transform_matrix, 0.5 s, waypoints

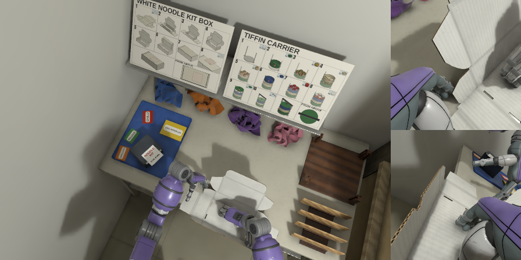R 513 4 816, 2 1 -100, 7 100 2, 90, tips 11 -5 125, 21 102 126, 4 100 125, -12 104 122. L 539 201 854, -49 -22 -84, -86 32 41, 96, tips 15 13 123, 21 -107 123, 4 -107 124, -13 -108 121. Base. Camera 276 47 2332, 33 20 -92, 50 -86 -1
right matrix: -0.998 0.066 0.015 0.513 0.067 0.998 0.015 0.004 -0.014 0.016 -1.000 0.816; gripper: 0.090; thumb: 0.011 -0.005 0.125; index: 0.021 0.102 0.126; middle: 0.004 0.100 0.125; ring: -0.012 0.104 0.122
left matrix: -0.176 -0.855 -0.487 0.539 -0.923 0.315 -0.221 0.201 0.343 0.411 -0.845 0.854; gripper: 0.096; thumb: 0.015 0.013 0.123; index: 0.021 -0.107 0.123; middle: 0.004 -0.107 0.124; ring: -0.013 -0.108 0.121
base: 0.000 0.000 0.000

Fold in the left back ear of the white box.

right matrix: -0.998 0.067 -0.002 0.510 0.067 0.998 0.002 0.000 0.002 0.002 -1.000 0.801; gripper: 0.095; thumb: 0.015 -0.009 0.124; index: 0.021 0.102 0.125; middle: 0.004 0.103 0.126; ring: -0.013 0.105 0.122
left matrix: -0.176 -0.855 -0.487 0.496 -0.923 0.315 -0.220 0.140 0.342 0.411 -0.845 0.855; ring: -0.013 -0.109 0.121
base: 0.000 0.000 0.001
